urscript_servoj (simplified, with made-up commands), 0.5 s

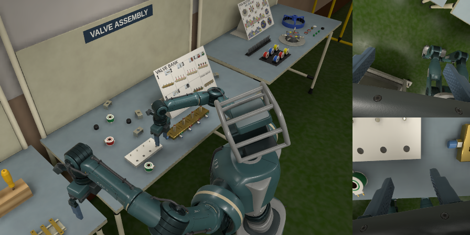R joints 87 34 -83 91 88 -96 60, 495 -148 905, -1 0 -100, -5 -100 0, 59. L joints -9 136 19 79 134 -102 6, 395 427 1188, 0 0 -100, 0 -100 0, 110. Torso joints 322. Base. Camera -115 796 2039, 36 -66 -66, -88 -48 0
right: servoj([1.5140, 0.5971, -1.4415, 1.5966, 1.5291, -1.6755, 1.0432])
right: rq_move(119)
left: servoj([-0.1591, 2.3681, 0.3370, 1.3731, 2.3364, -1.7876, 0.0982])
left: rq_move(0)
set_torso([0.322])
set_base([0.000, 0.000, 0.0000])

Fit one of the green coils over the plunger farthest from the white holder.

right: servoj([1.4938, 0.2526, -1.4553, 1.4143, 1.4931, -1.6576, 1.0660])
right: rq_move(117)
left: servoj([-0.1599, 2.3717, 0.3395, 1.3681, 2.3391, -1.7918, 0.0970])
set_torso([0.321])
set_base([0.000, 0.000, -0.0001])
